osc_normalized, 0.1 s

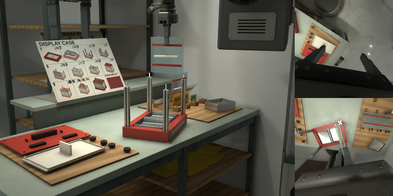R 445 -308 369, 0 0 -100, 2 -100 0, 4. L 432 421 427, 0 0 -100, 0 100 0, 110. Base. Camera -50 1121 454, 37 -90 -22, -92 -38 0

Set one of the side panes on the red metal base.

[0.000, -0.003, -0.010, 0.000, 0.000, 0.000, 1.00, 0.000, 0.000, 0.000, 0.000, 0.000, 0.000, -1.00, 0.000, 0.000, 0.000]
